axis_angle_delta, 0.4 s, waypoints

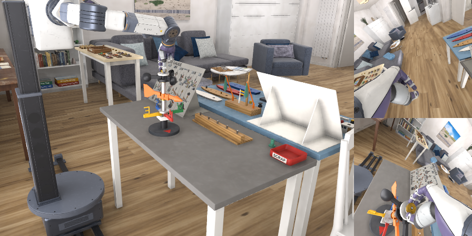R 441 -470 316, -1 -1 -100, 36 93 -1, 21, tips 15 29 124, 25 65 125, 6 65 125, -10 40 59, -21 40 54. L 419 402 513, 5 -13 -99, -94 -35 0, 0, tips 15 -38 125, 16 -56 126, 6 -44 74, -10 -40 66, -22 -39 59. Base. Camera -224 -1683 598, 49 80 -36, 85 -52 0

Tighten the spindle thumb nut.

right position: 0.0 -0.1 0.0; rotation: -0.01 -0.01 -1.00 43.3; gripper: 0.7; thumb: 0.3 1.3 -0.4; index: -0.2 -0.8 -0.2; middle: 0.0 -0.6 -0.2; ring: 0.0 0.1 -0.2; little: 0.0 0.1 -0.2
left position: 0.0 0.0 0.0; rotation: 0.87 0.45 0.20 0.1; gripper: 0.0; thumb: -0.1 0.0 0.0; index: 0.0 0.0 0.0; middle: 0.0 0.0 0.0; ring: 0.0 0.0 -0.1; little: 0.0 0.0 0.0
base: 0.0 0.0 0.0
